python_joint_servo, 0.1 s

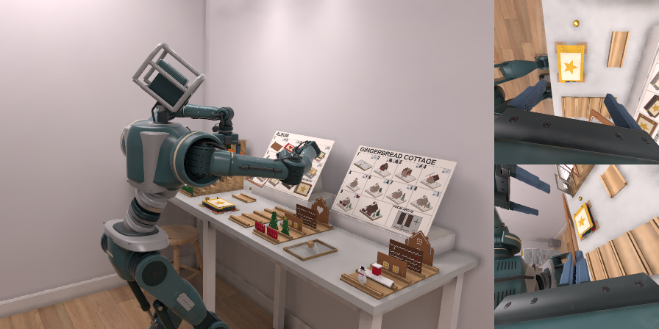R joints 80 25 -73 61 -47 93 -28, 499 -45 198, -46 70 -55, 71 -8 -70, 2. L joints 119 44 -106 108 -69 88 136, 423 176 227, 0 0 -100, 97 -26 0, 110. Torso joints 354. Base. Camera -619 -1310 574, 61 77 -20, 79 -61 3
right.servo_j([1.395, 0.437, -1.279, 1.070, -0.823, 1.614, -0.486])
right.gripper.move(0.002)
left.servo_j([2.069, 0.762, -1.845, 1.884, -1.211, 1.539, 2.379])
left.gripper.move(0.110)
torso.move(0.354)
base.move(0.000, 0.000, 0.000)

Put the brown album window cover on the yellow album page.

right.servo_j([1.371, 0.410, -1.286, 1.030, -0.741, 1.641, -0.414])
right.gripper.move(0.000)
base.move(0.000, 0.000, -0.001)
